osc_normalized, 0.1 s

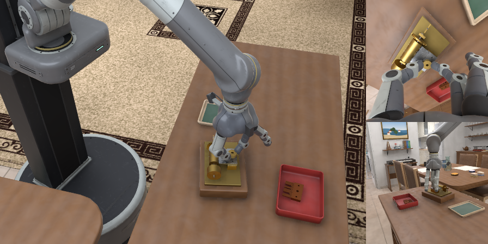R 712 3 92, 2 6 -100, 41 91 7, 16, tips 0 -20 175, 30 99 174, 0 19 177, -30 101 174. Camera 977 -684 898, -38 61 -69, 85 53 0

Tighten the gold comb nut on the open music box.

[0.000, -0.002, -0.003, -0.008, 0.000, -0.062, 0.98, 0.000, 0.000, 0.000, 0.000, -0.011, 0.003, 0.000, 0.000, 0.000, 0.000, -0.008, 0.001]
